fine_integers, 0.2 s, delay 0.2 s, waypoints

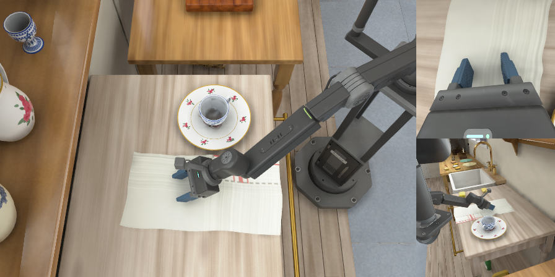R 720 -237 24, 65 -41 -63, -53 -85 0, 56. Camera 862 46 1039, -27 -30 -92, -72 70 -2
71961,-23660,2366,25422,-7308,12017,5574

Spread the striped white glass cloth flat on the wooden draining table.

72748,-24358,2159,25434,-7188,12072,5574
